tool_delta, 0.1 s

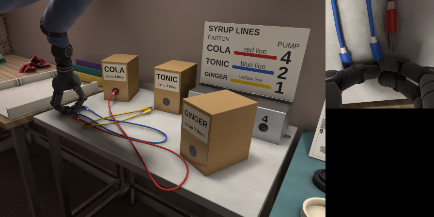R -382 440 972, -4 99 11, -76 4 -65, 0, tips 0 -10 158, 15 9 159, -15 8 159. Base. Camera 1295, 1 40 92, 100 -2 0

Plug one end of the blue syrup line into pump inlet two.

R478503503500500497500t500502499i500499500m500499500 B500500500
